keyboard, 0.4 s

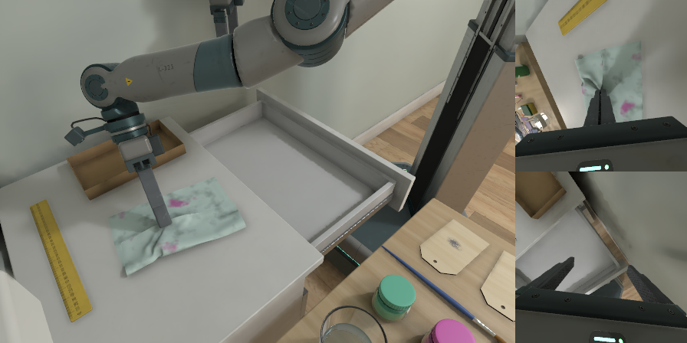R -87 358 832, 0 100 0, 11 0 99, 128. L -201 482 376, 22 88 -42, -41 48 78, 2. Camera 1268, -3 69 72, 100 4 0

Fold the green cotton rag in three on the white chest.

L> d1 z12
